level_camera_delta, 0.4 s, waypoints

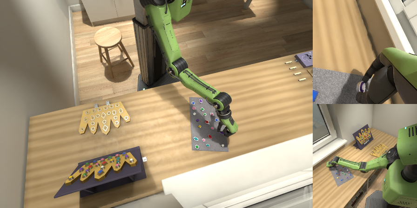R 361 831 212, -17 95 -25, 82 -1 -57, 12, tips 15 28 124, 16 66 126, 7 44 66, -10 42 59. Base. Camera 882, 0 91 42, 100 0 0

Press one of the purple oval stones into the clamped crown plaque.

R500454500500500500488t500505499i500496499m500500501r500500501 B500500500
